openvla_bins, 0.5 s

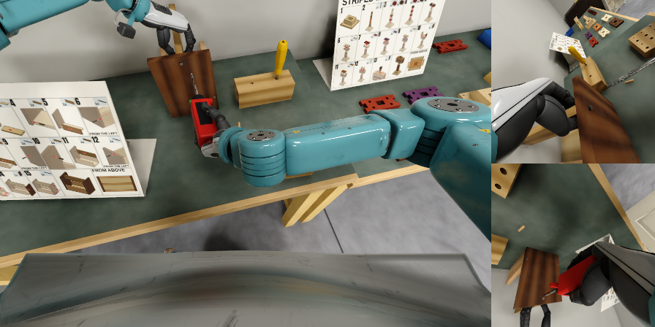R -83 -105 481, -33 -81 49, -53 59 61, 32, tips -5 24 121, 22 67 125, 6 75 126. L -173 -290 577, -3 41 91, -85 47 -24, 10, tips 8 -33 123, 22 -55 124, 6 -60 126. Base. Head 0 62. Camera 1364, 0 -47 -88

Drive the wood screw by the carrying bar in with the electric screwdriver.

125 126 129 128 128 129 41 131 137 122 128 123 126 128 123 126 129 129 127 128 128 128 0 128 128 128 128 128 128 128 128 128 128 128 128 128 128
